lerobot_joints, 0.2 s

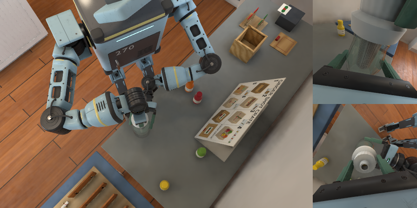R joints 95 36 -76 116 -92 101 3, 392 -131 212, 0 -1 -100, -97 23 0, 68. L joints 77 11 -109 112 -16 -67 93, 393 -131 100, 72 -60 -34, -64 -77 0, 93. Torso joints 495. Base. Camera 720 -220 1219, -32 17 -93, 47 88 0
{"right_j1.pos": 94.8, "right_j2.pos": 35.6, "right_j3.pos": -76.3, "right_j4.pos": 116.4, "right_j5.pos": -92.2, "right_j6.pos": 101.2, "right_j7.pos": 3.3, "right_grip.pos": 62, "left_j1.pos": 76.6, "left_j2.pos": 10.7, "left_j3.pos": -108.7, "left_j4.pos": 112.2, "left_j5.pos": -15.8, "left_j6.pos": -67.0, "left_j7.pos": 92.7, "left_grip.pos": 85, "t1.pos": 495.1, "forward.pos": 0.0, "left.pos": 0.0, "turn_left.pos": 0.0}

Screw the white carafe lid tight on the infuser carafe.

{"right_j1.pos": 94.8, "right_j2.pos": 35.7, "right_j3.pos": -76.4, "right_j4.pos": 116.6, "right_j5.pos": -92.3, "right_j6.pos": 101.0, "right_j7.pos": -24.7, "right_grip.pos": 62, "left_j1.pos": 76.6, "left_j2.pos": 10.7, "left_j3.pos": -108.7, "left_j4.pos": 112.2, "left_j5.pos": -15.6, "left_j6.pos": -67.0, "left_j7.pos": 92.7, "left_grip.pos": 76, "t1.pos": 495.2, "forward.pos": -0.2, "left.pos": -0.2, "turn_left.pos": 0.0}
